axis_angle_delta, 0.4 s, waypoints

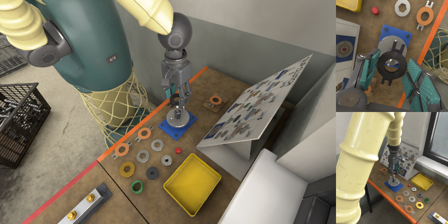R 601 23 173, 0 0 -100, -100 -4 0, 55. Base. Camera 874 -261 588, -47 40 -79, 71 70 -7

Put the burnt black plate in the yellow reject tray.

position: 8.9 -10.3 -1.1; rotation: -0.19 0.92 0.33 0.1; gripper: 4.9
base: 0.0 0.0 0.0
